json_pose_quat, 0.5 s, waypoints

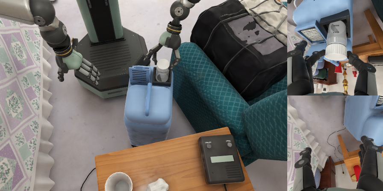R 480 -119 157, 14 4 -99, 25 97 7, 126, tips 0 -75 145, 23 74 147, 0 74 147, -23 74 147. L 446 241 92, 44 -35 -83, 63 78 0, 50, tips 0 37 145, 23 -78 145, 0 -30 146, -23 -78 145. Camera 966 53 879, -44 8 -90, 21 98 -2
{"right": {"position": [0.480, -0.119, 0.157], "rotation": [0.065, 0.130, 0.989, 0.027], "gripper": 0.126, "thumb": [0.000, -0.075, 0.145], "index": [0.023, 0.074, 0.147], "middle": [0.000, 0.074, 0.147], "ring": [-0.023, 0.074, 0.147]}, "left": {"position": [0.446, 0.241, 0.092], "rotation": [0.279, 0.317, 0.901, -0.097], "gripper": 0.050, "thumb": [0.000, 0.037, 0.145], "index": [0.023, -0.078, 0.145], "middle": [0.000, -0.030, 0.146], "ring": [-0.023, -0.078, 0.145]}}

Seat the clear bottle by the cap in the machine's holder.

{"right": {"position": [0.481, -0.119, 0.157], "rotation": [0.061, 0.126, 0.990, 0.029]}, "left": {"position": [0.445, 0.241, 0.090], "rotation": [0.278, 0.317, 0.902, -0.097], "gripper": 0.055, "thumb": [0.000, 0.040, 0.145], "index": [0.023, -0.079, 0.144], "middle": [0.000, -0.033, 0.146]}}
